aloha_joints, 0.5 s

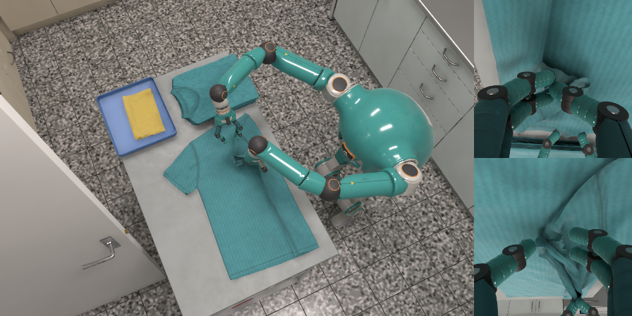R joints 116 85 -75 82 -57 84 28, 573 -288 85, 2 43 -90, -100 5 0, 34, tips 0 -26 145, 12 24 147, -12 25 146. L joints 135 19 -70 51 104 -94 -119, 545 -140 114, -4 -17 -98, 100 -6 -3, 0, tips 0 4 142, 12 -6 145, -12 -6 144. Torso joints 342. Base. Camera 936 476 1794, -18 -36 -92, -88 47 -1
[2.354, 0.331, -1.226, 0.891, 1.823, -1.648, -2.077, 0.00, 0.000, 0.004, 0.142, 0.012, -0.006, 0.145, -0.012, -0.006, 0.144, 2.023, 1.476, -1.301, 1.432, -0.991, 1.469, 0.485, 0.27, 0.000, -0.026, 0.145, 0.012, 0.024, 0.147, -0.012, 0.025, 0.146, 0.342, 0.000, 0.000, 0.000]

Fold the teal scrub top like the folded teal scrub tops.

[2.365, 0.340, -1.205, 0.877, 1.849, -1.693, -2.082, 0.00, 0.000, -0.005, 0.137, 0.012, 0.003, 0.141, -0.012, 0.002, 0.141, 1.979, 1.510, -1.279, 1.424, -0.915, 1.446, 0.431, 0.45, 0.000, -0.037, 0.145, 0.012, 0.035, 0.147, -0.012, 0.036, 0.146, 0.342, 0.000, 0.000, 0.000]
